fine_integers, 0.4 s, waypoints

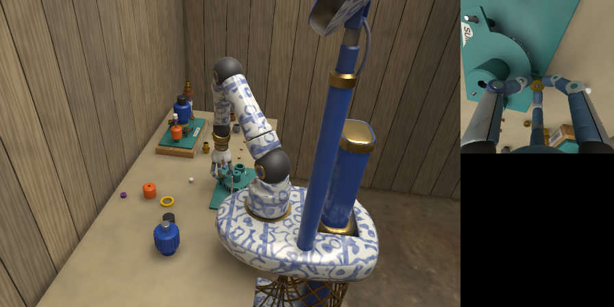R 272 -326 70, 0 0 -100, 98 -21 0, 19, tips 0 -17 145, 14 9 146, -16 10 146. Base. Camera 94 874 1042, 9 -81 -57, -99 -13 3
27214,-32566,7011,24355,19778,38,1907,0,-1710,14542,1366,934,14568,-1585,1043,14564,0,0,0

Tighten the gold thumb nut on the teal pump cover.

27130,-32762,6987,30677,6572,49,424,0,-494,13954,-522,-56,13373,132,-301,13467,1,17,-3
